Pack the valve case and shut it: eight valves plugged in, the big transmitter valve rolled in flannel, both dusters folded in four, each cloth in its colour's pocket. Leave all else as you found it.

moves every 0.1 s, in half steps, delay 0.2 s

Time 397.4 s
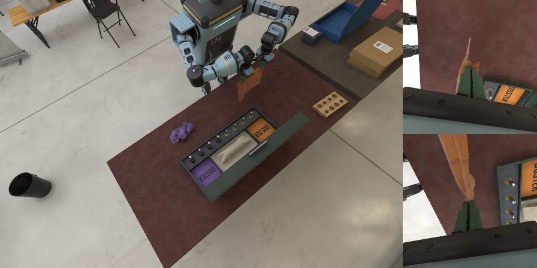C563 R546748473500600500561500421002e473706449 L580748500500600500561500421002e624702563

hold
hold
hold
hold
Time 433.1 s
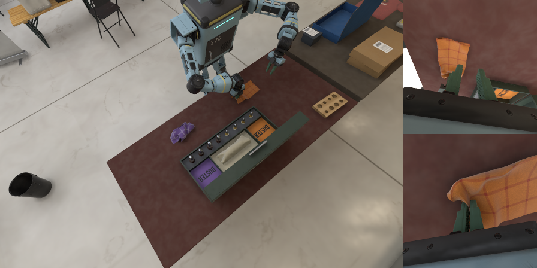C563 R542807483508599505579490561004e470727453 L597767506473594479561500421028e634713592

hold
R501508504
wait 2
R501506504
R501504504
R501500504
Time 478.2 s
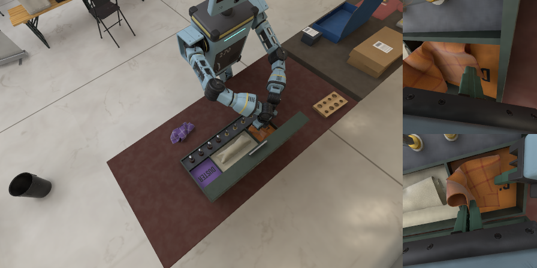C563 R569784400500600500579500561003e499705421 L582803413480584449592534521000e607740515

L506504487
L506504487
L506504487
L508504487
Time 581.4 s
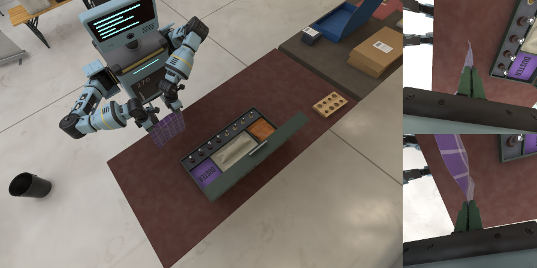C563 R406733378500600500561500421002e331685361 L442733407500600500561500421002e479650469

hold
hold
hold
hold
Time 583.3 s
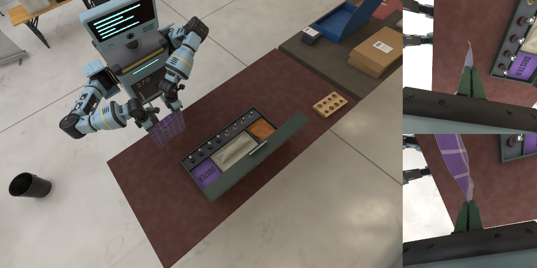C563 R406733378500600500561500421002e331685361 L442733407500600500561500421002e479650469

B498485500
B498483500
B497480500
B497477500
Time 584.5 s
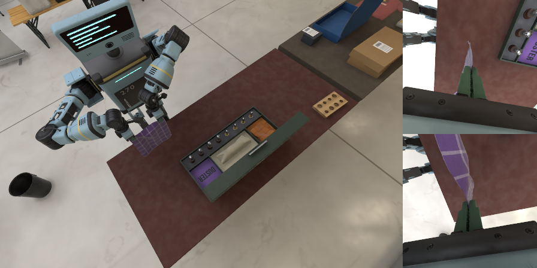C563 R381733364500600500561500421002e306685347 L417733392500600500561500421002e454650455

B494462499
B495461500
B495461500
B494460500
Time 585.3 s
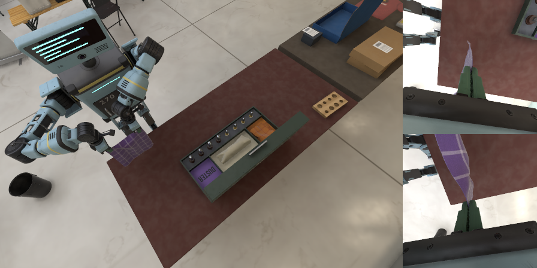C563 R351733347500600500561500421002e276685330 L388733376500600500561500421002e425650438

B495463500
B495464500
B495465500
B495467500
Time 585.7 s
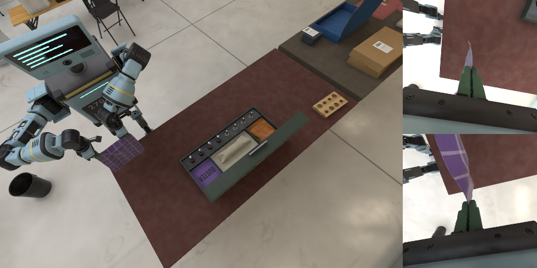C563 R335733338500600500561500421002e258685320 L371733366500600500561500421002e406650428

B495469500
B496471499
B496473499
B496475500
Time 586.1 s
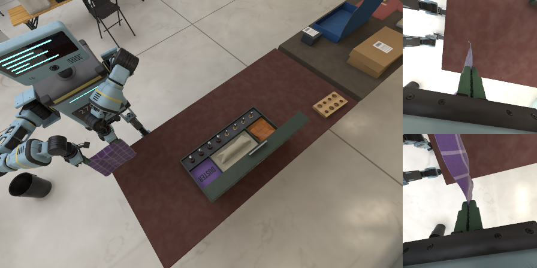C563 R323733332500600500561500421002e248685315 L360733360500600500561500421002e397650422

B497477500
B498480500
B498483500
B498486500
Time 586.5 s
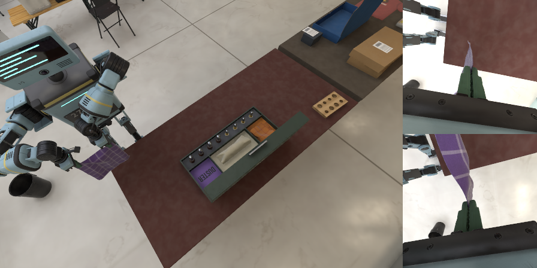C563 R312733326500600500561500420002e237685309 L349733354500600500561499421002e385650416

B498489500
B498492500
B499494500
hold
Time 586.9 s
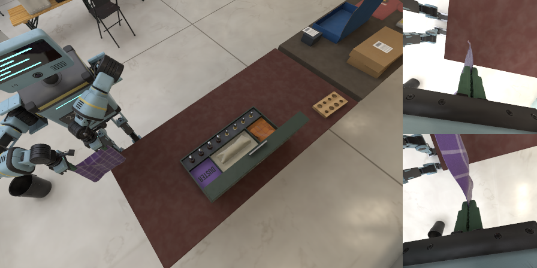C563 R307733323500600500561500420002e232685306 L344733351500600500561500421002e381650413

hold
hold
hold
hold
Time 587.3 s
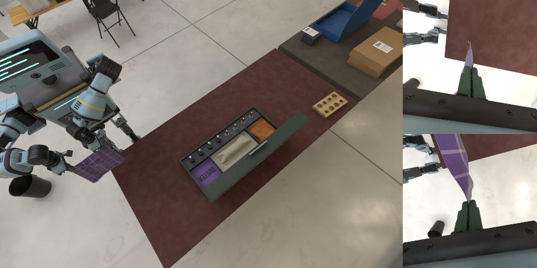C563 R306733322500600500561500420002e231685306 L343733351500600500561500421002e380650413

hold
hold
hold
hold
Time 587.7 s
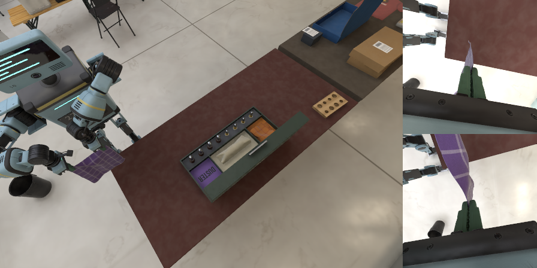C563 R306733323500600500561500420002e232685306 L343733351500600500561500421002e380650413

hold
hold
hold
R510500500 L510500500
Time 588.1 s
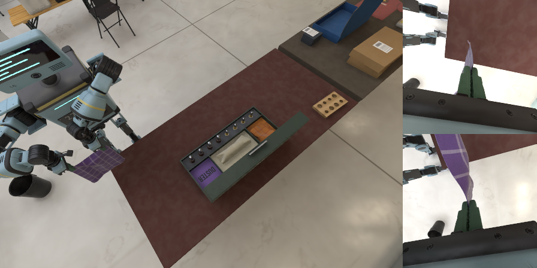C563 R307733323500600500561500420002e231685306 L343733351500600500561500421002e380650413

R523500498 L522500500
R535502496 L537500498
R545502496 L545502496
R550504494 L548504492
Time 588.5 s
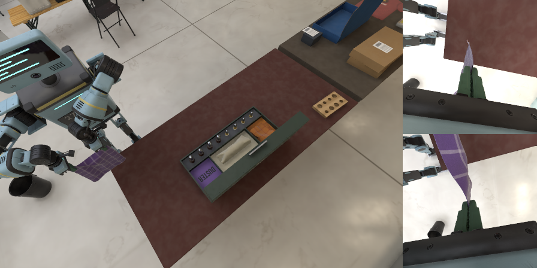C563 R310733322500600500561500420002e234685306 L346733351500600500561500420002e381650413

R548506492 L546508492
R546506490 L548508490e515508507
R545508488e540500505 L546508490
R543510485 L545510488
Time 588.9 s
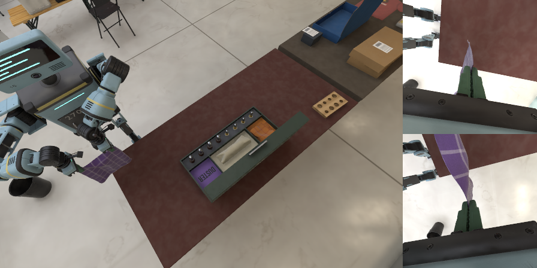C563 R321734321500600500561500420002e246685306 L358734349500600500561500420002e387653416

R544506483 L544506483
R542518481 L544520483502500500500
R539514476 L541516477
R535514472 L535514472
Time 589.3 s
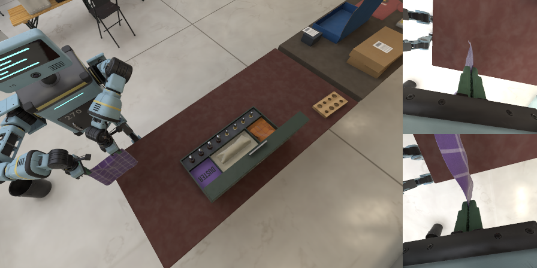C563 R329736318500600500561500421002e252686307 L366736347500600500561500420002e389656416

R532516469 L530516469
R528518466 L528518466
R526522466 L529522464
R524526466 L526526466e492528474
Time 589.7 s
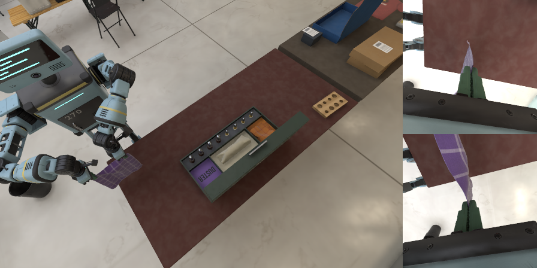C563 R338740311500600500561500420002e261688309 L375740339500600500561500421002e391663412

R521530471 L521530471e492528476
R514536480 L516536480e495528481
R508538491 L506540489
R495544507 L495544505
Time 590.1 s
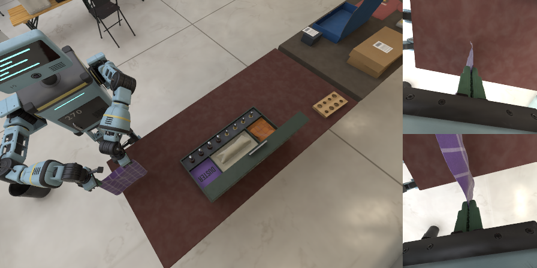C563 R342746304500600500561500420002e265692310 L380746333500600500561500421002e389670407

R487540518 L487542518e519522507
R482536523498498498500 L483536526498500500500
R481536527496498497500 L481536527496500499500
R479532527494500497500 L479532527494500497500
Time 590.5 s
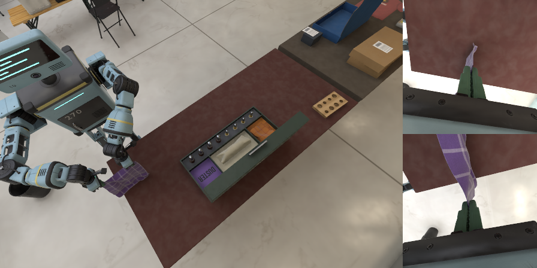C563 R341754307500600499561499421002e264695309 L378755335500600500561500421002e391673406

R479530527495500495500 L477532526495500495500e512500512
R477528528493500495500 L479528529493500493500e516504513
R476526530493500495500 L478526531493500495500
R479524529493500493500e476502496 L476524530491500494500
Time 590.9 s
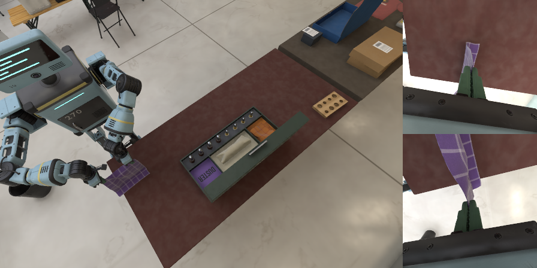C563 R336762313504600495561494421002e259698308 L373762341503600496561495421002e394674409

R479524529493500493500 L476526530491500494500e507500509
R477528528493500495500 L477528528495500495500e513518506
R477534528494500497500 L479532529496500497500
R479532527496500497500 L481532529496502497500
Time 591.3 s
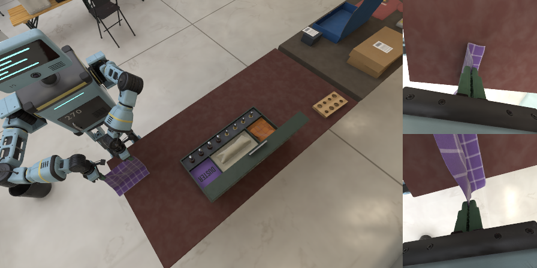C563 R331767319508599490561487422002e253699306 L368767348508599489561487422002e396673412

R479530527496500497500 L479530529496502497500e506514501
R479534529496500497500 L476532530496500497500e510528500
R479532529496500497500 L477530528496500497500e506524499
R479532529496500497500 L479532529496500497500
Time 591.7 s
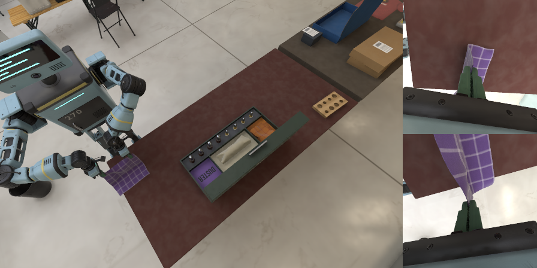C563 R326775326511598486560483422002e250704306 L363775355510599486560483422002e399679412

R479530529496500497500 L479530527496500497500
R476536530 L476536530
R479532529500500500500 L479532529
R479532529502500502500 L478532531502500500500e505532497
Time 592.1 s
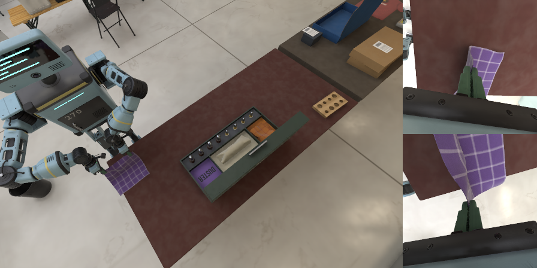C563 R321782332512598484560480423002e249708306 L358782361511598484560481422002e398682411

R479532529504500503500 L478532531506500503500e510544502
R476532530506500503500 L478532531506500503500e508540499
R477530528506500503500 L477530528504500503500e501530496
R482526523504500503500 L480526523504500503500e497520493
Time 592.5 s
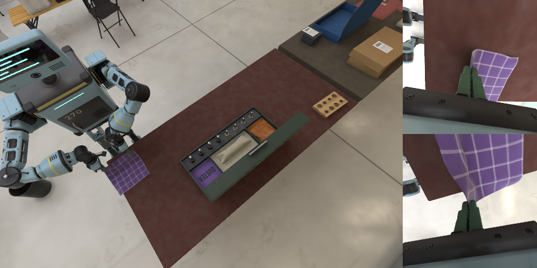C563 R316789339510599487560483422002e248713306 L353789368510599487560484422002e400690410

R489518516502500502500 L485516516
R492512511 L492512511502500502500
hold
hold
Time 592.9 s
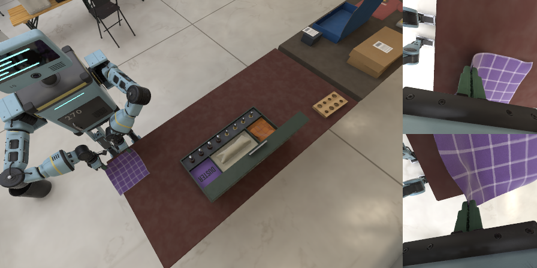C563 R313793343509599489561486422002e248716307 L350793371508599489560486422002e399694409

hold
R497500504 L499500504
R495502507498500498500 L498502510498500498500
R492504513494500497500 L497504516495500495500
R489506516494500497500 L494506521495500495500
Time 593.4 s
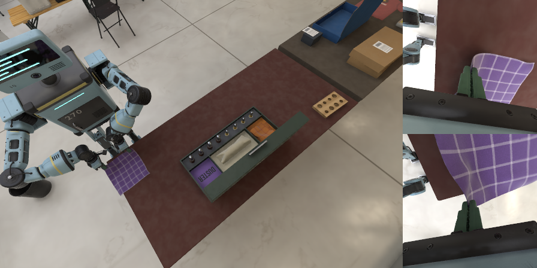C563 R313793343508599489561486422002e248716307 L350793372508599489560486421002e399694410

R491506519495500495500 L492506523494500497500
R489508518495500495500 L492508521494500497500
R488508520 L492508521496500497500
R488510520498500498500e506506503 L492508521498500498500
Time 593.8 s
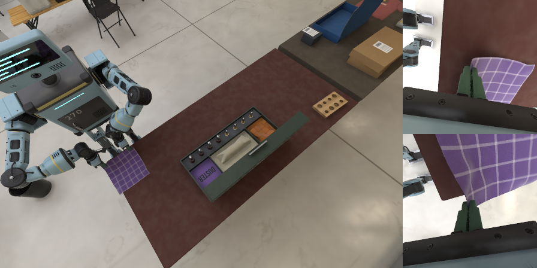C563 R311794346511598485560481422002e248718307 L349794376511598486560482422002e400695410

R489510518 L492508521
R486508520 L490510521
R486510520 L490510521
R489512516500500502500 L491510519e505524505
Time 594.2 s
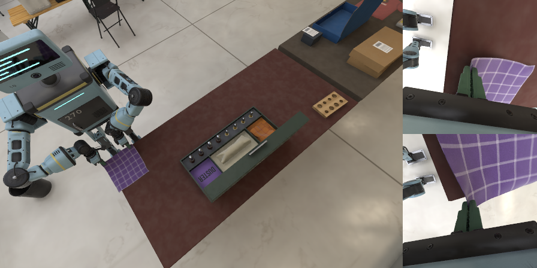C563 R308796350513598483560479423002e248719308 L347796380512598484560480423002e400698410

R492510513505500505500 L491512515505502505500e512528514
R495508507512500510500 L494512509512500510500e512518514
R497508504518500513500 L497508506516500513500
R500506502518500513500 L497506504518500513500
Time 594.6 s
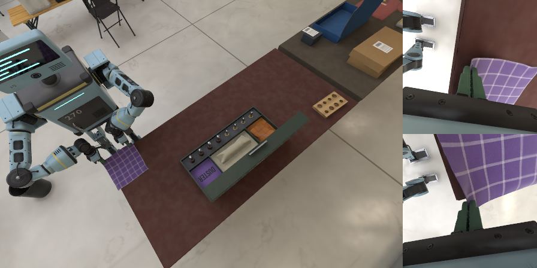C563 R306799354511598485560481422002e249722309 L345799384511598485560482422002e401702411

R500504502514500511500 L500504500516500511500
R500502502511500508500 L500502500511500508500
L500500500505500505500
L500500500
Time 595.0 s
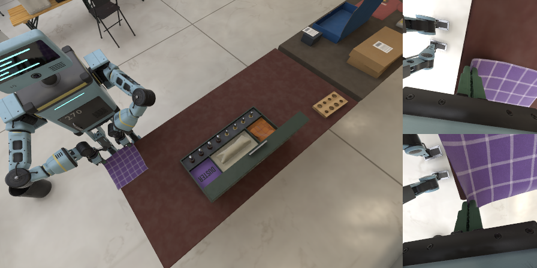C563 R305800355502600497561496421002e249721308 L344800385502600498561497421002e402703413

R500500500502500500500
hold
hold
hold
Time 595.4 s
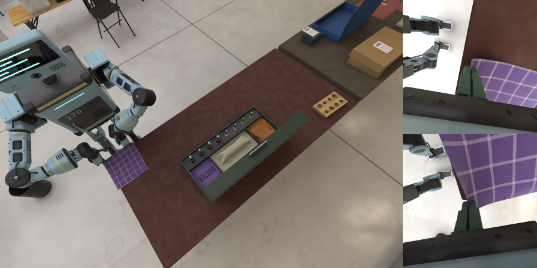C563 R305800355500600500561500421002e249721308 L344800385500600500561500421002e402702413

R503500494502500502500 L503500496504500503500
R506500489505500505500 L508500491507500505500
R511500486511500508500 L513500484511500508500
R513502482512500510500 L514500480512500510500
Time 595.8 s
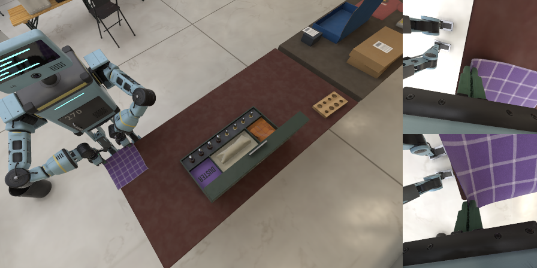C563 R305800354500600501561501421002e249721308 L344800385499600501561501421002e403702413

R514502480514500511500 L516500478512500510500
R514500478514500511500 L516500480514500511500
R514500478514500511500 L516500480514500511500
R516500478512500510500 L514500480512500510500
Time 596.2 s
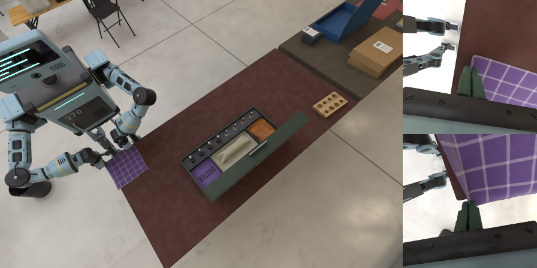C563 R308800351493599509561512421002e250720308 L348800381492599509561512421002e403703414

R516500478511500508500 L516502480511500508500
R516500478509500506500 L516500478509500506500
R514500476507500505500 L514500476507500505500
R514500476505500505500 L514500476505500505500
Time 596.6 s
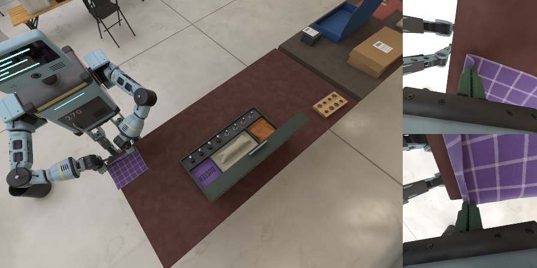C563 R312800345485597519559525423002e253720309 L351800376485597520559525423002e403706414

R516500476505500505500 L516500478505500505500e492504490
R518500479505500505500 L516500478505500505500
R516500478505500505500 L516500476506500503500
R516500476506500503500 L516502476508500503500
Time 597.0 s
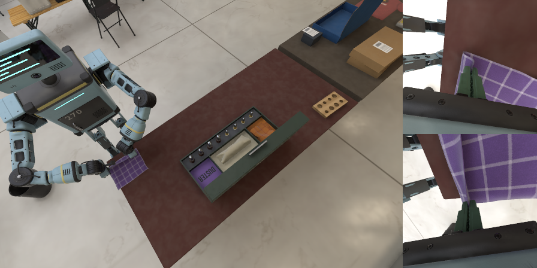C563 R315800341482596523558530424002e255721309 L354800372481595524558530424002e402707413

R516500476506500503500 L517500474505500505500
R516500476505500505500 L516500476505500505500
R516500476505500505500 L516502476505500505500
R516500476505500505500 L516502476506500503500
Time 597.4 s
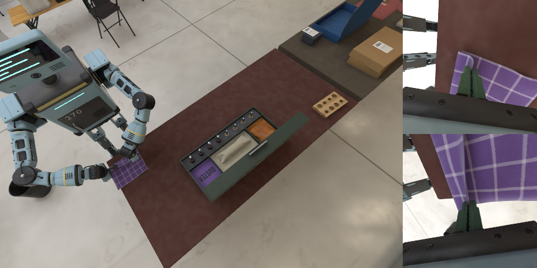C563 R319800335478594528557535426002e260721311 L358800366478593528557536426002e399710410

R516502476506500503500 L516500476506500503500
R516502478506500503500 L516502476506500503500
R514502476504500503500 L516502476504500503500
R516502476502500502500 L516502476502500502500
